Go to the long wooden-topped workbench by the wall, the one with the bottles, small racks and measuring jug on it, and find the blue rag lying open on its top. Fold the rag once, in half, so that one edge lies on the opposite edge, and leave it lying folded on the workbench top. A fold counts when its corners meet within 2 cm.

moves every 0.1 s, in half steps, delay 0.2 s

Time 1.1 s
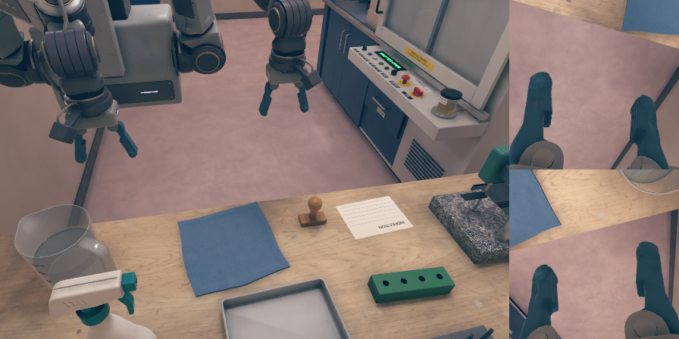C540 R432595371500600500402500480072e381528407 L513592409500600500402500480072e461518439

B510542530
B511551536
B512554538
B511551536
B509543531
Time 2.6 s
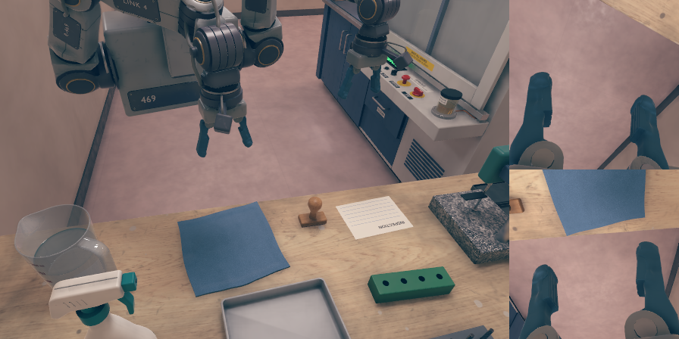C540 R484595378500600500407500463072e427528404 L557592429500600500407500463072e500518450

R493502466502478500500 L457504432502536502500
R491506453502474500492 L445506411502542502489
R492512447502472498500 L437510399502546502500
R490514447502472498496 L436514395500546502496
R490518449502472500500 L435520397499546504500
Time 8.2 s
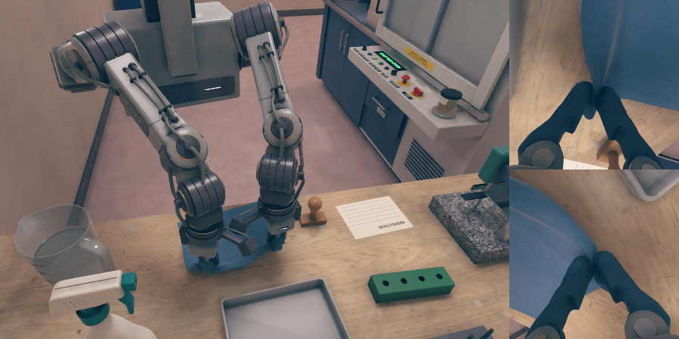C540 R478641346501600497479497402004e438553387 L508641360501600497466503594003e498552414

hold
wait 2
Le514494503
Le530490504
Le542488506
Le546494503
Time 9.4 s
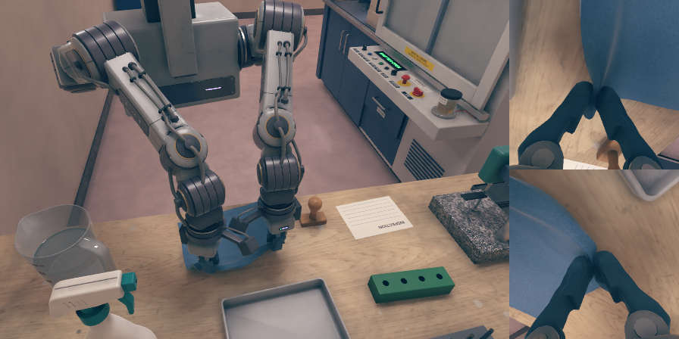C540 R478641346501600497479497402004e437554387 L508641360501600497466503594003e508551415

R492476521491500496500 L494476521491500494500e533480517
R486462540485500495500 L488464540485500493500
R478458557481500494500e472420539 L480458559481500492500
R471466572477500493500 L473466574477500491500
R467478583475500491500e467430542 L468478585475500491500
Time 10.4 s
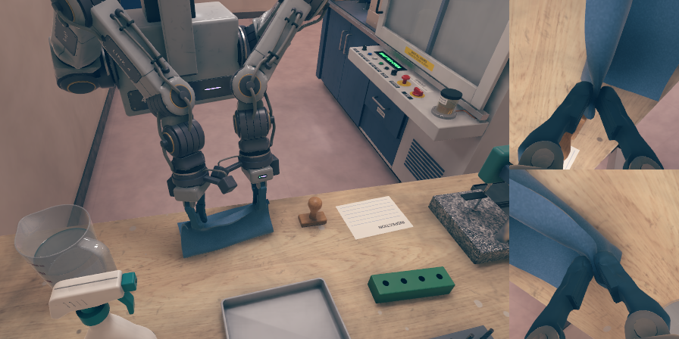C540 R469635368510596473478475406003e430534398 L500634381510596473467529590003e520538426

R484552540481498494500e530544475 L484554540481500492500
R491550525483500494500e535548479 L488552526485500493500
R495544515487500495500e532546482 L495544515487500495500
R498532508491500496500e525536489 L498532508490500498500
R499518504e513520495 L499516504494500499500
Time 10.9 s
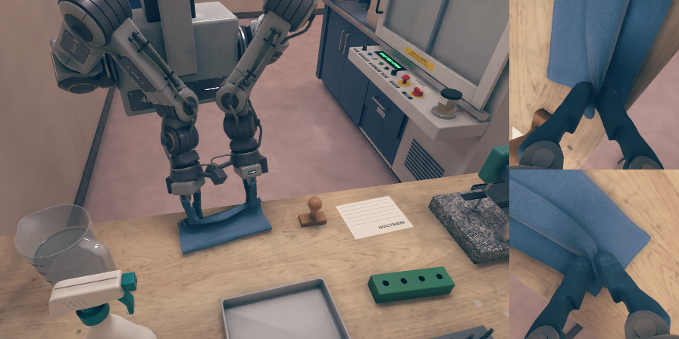C540 R466645378515590459476463410003e434540395 L497645391515590459469544584003e514541421

Re506508499
hold
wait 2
R500498502500500500506e497502495 L500498502500500500506
R499496504500500500515e492502490 L499496504500500500515
R496494507e487502485 L499494506502500500500
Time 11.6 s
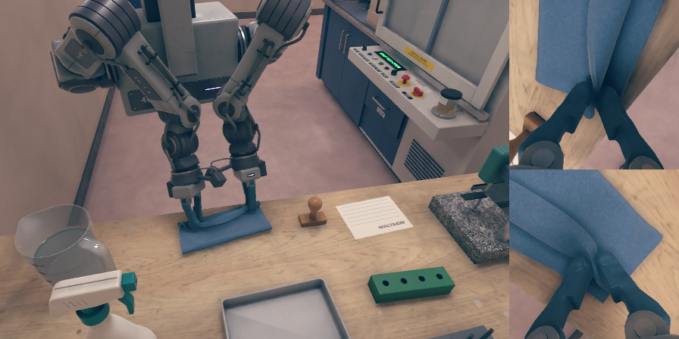C540 R465648378516588456476461411003e438544394 L496648392516588456470547583003e510545418

R496492509504500501521e483500484 L496492509506500501520
R495490513509500504500e479494485 L495490513511500504500
R494488517517500506515 L494488517517500506513
R492482521525500509500 L493484523523500509500
R491474525531500510511 L491476525529500510512
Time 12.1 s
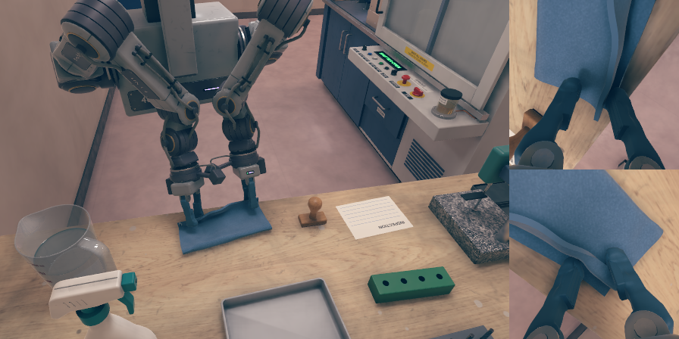C540 R465647380515590458476462411025e435544391 L496647394515590458469544584025e511543420

R491458525534500513500 L491458525534500513500
R488442518536500514518 L498440520536500514517
R483420505538500514500 L511418517538500514500
R471404490536500514519 L528406512538500514520
R458400477532500511500 L547402510532500513500
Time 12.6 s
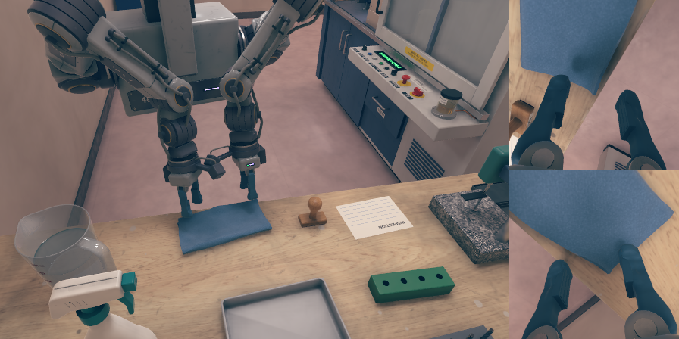C540 R463640385508597478478480404047e425538389 L494640399508597478467524591046e519537426

R447408471525500509512 L561408511525500509513
R443428468517500506500 L563428511515500505500
R449448471 L557448510
R467470481 L537472508
L520486504
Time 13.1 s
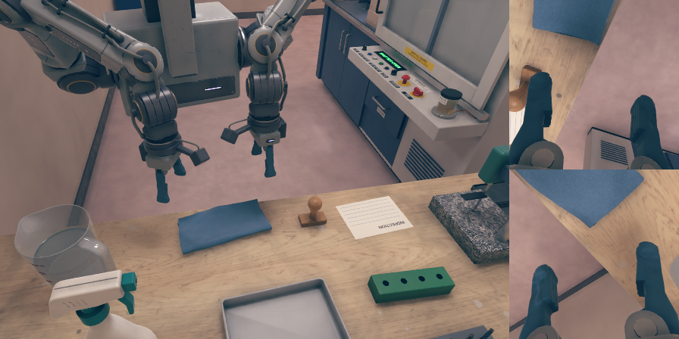C540 R454621380501600499479499402072e405530391 L504621401500600498466502594072e530529443

hold
hold
R498500500
hold
hold
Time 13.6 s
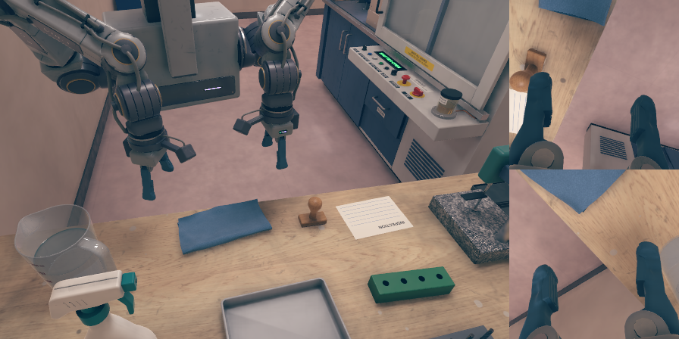C540 R450617378500600500479500402072e401528392 L509617402500600500466500594072e531527447

hold
hold
hold
hold
hold
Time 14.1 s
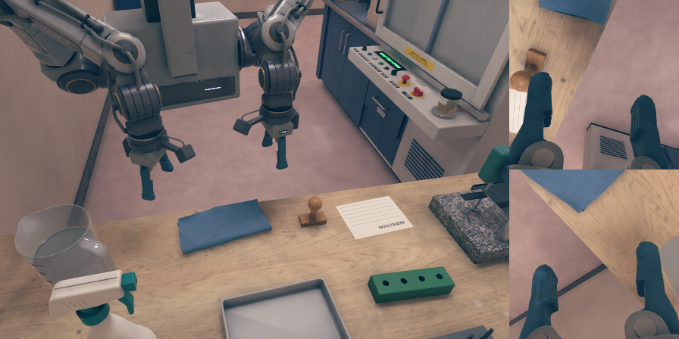C540 R450617378500600500479500402072e401528392 L509617402500600500466500594072e531527447

hold
hold
hold
hold
hold
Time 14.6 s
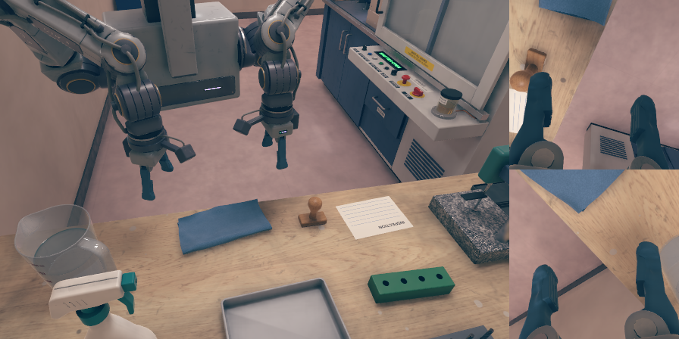C540 R450617378500600500479500402072e401528392 L509617402500600500466500594072e531527447

done
